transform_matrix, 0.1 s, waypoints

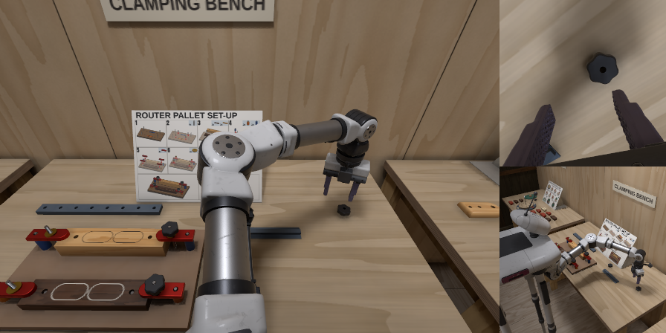R 783 -264 90, 0 0 -100, -38 -93 0, 60. Base. Head 0 37. Camera 257 0 581, 80 0 -60, 0 -100 0
matrix: 0.927 -0.376 0.000 0.783 -0.376 -0.927 -0.004 -0.264 0.001 0.004 -1.000 0.090; gripper: 0.060
base: 0.000 0.000 0.000
head: 0.000 0.640

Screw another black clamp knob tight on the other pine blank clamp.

matrix: 0.954 -0.301 0.002 0.793 -0.301 -0.954 -0.005 -0.300 0.004 0.004 -1.000 0.084
head: -0.015 0.639
